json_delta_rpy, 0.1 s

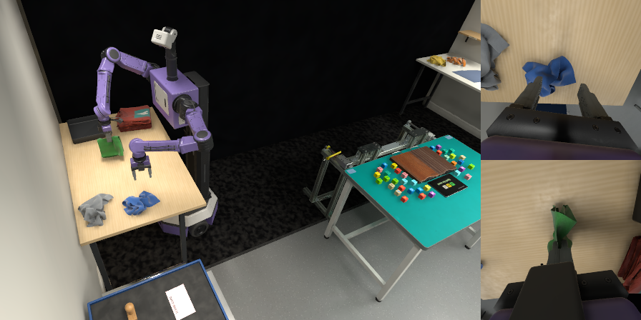R 465 -67 951, 0 0 -100, -12 -99 0, 4. L 411 353 965, 0 0 -100, -97 25 0, 70. Base. Camera 761 1651 2219, -47 -60 -65, -83 56 8

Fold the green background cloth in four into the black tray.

{}
